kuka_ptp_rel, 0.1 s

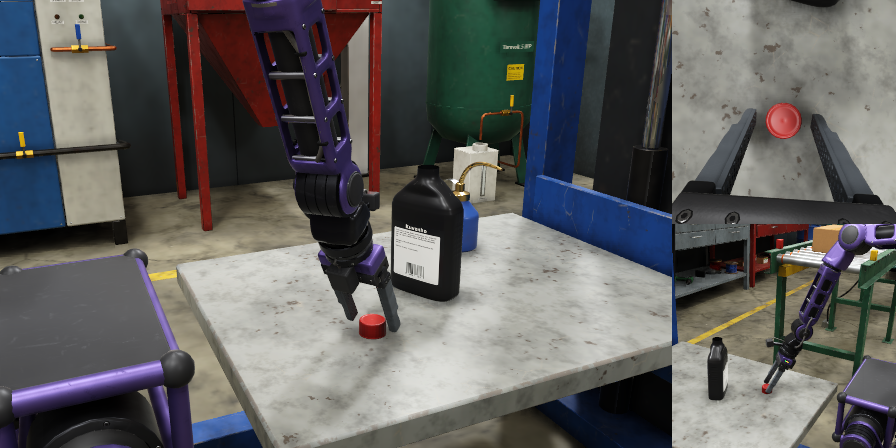R joints 13 94 16 72 125 6 5, 598 48 27, 37 26 -89, 57 -82 0, 58. Torso joints 59. Camera 223 -686 432, 38 87 -31, 92 -40 -1

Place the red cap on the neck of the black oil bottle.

PTP_REL {A1 0.21, A2 0.47, A3 0.34, A4 -0.55, A5 -0.39, A6 -0.27, A7 -0.04}
